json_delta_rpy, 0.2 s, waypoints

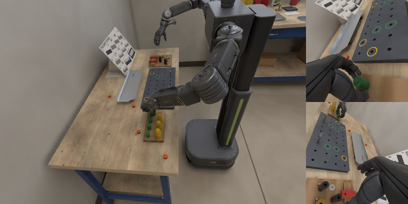R 421 -344 1036, 0 0 -100, 58 82 0, 81, tips 13 -10 103, 18 89 104, 3 90 105, -11 90 102, -24 88 86. L 447 292 895, 0 0 -100, -70 71 0, 35, tips 13 -16 105, 20 -63 105, 5 -63 105, -8 -34 56, -18 -33 50. Base. Camera 284 941 1593, 16 -72 -68, -99 -11 -11

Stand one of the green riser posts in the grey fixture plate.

{"right": {"position": {"x": 0.0, "y": 0.1, "z": 0.0}, "thumb": {"thumb_x": -0.1, "thumb_y": 0.1, "thumb_z": 0.0}, "index": {"index_x": 0.1, "index_y": -0.1, "index_z": 0.0}, "little": {"little_x": 0.0, "little_y": -0.1, "little_z": 0.0}}, "left": {"position": {"x": -0.1, "y": 0.0, "z": 0.1}, "grip": 0.31, "thumb": {"thumb_x": 0.0, "thumb_y": -4.9, "thumb_z": 0.0}, "index": {"index_x": 0.0, "index_y": 4.9, "index_z": 0.0}, "middle": {"middle_x": 0.0, "middle_y": 4.9, "middle_z": 0.0}, "ring": {"ring_x": 0.0, "ring_y": -0.2, "ring_z": 0.0}, "little": {"little_x": 0.2, "little_y": 0.0, "little_z": 0.0}}, "base": {"forward": 0.0, "left": 0.1, "turn_left": 0.0}}
